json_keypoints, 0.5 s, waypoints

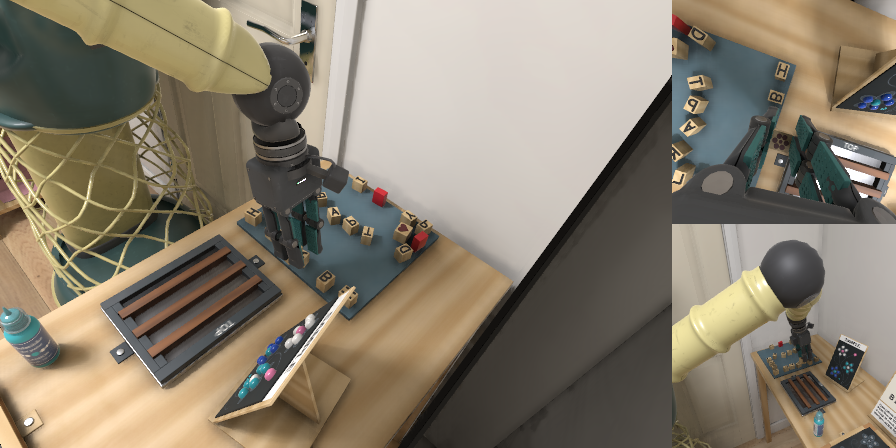R 756 -76 90, 21 -1 -98, -5 -100 -1, 26. Camera 1002 -379 536, -37 60 -71, 79 61 10
{"arm": {"points": [729.9, -75.4, 207.0, 756.9, -53.2, 89.9, 754.5, -98.9, 89.6]}}

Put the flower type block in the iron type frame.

{"arm": {"points": [698.2, -141.3, 193.6, 716.8, -124.3, 74.7, 713.3, -162.1, 74.8]}}
